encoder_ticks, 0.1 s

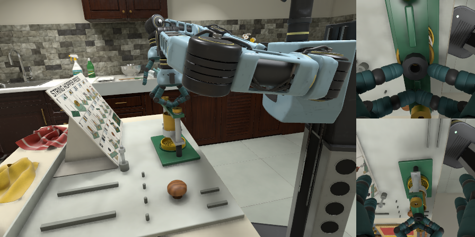R joints 114 22 -100 67 -55 93 23, 528 -70 241, -10 24 -97, -92 -38 0, 112, tips 18 -66 131, 19 66 131, -19 66 131, -19 -66 131. L joints 99 35 -84 102 -80 100 -90, 446 106 175, 0 0 -100, -93 -37 0, 25, tips 19 20 109, 19 -21 109, -19 -7 108, -19 6 108. Torso joints 658. Base. Camera 295 754 377, 19 -92 -34, -98 -18 -4
3347,2300,913,2808,1417,3101,2310,112,18,-66,131,19,66,131,-19,66,131,-19,-66,131,3180,2450,1098,3212,1136,3186,1021,25,19,20,109,19,-21,109,-19,-7,108,-19,6,108,658,0,0,2048

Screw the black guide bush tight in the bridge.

3348,2301,913,2810,1417,3101,2310,112,18,-66,131,19,66,131,-19,66,131,-19,-66,131,3173,2446,1105,3200,1130,3192,877,10,19,18,107,19,-16,106,-19,-4,105,-19,3,106,658,0,0,2048
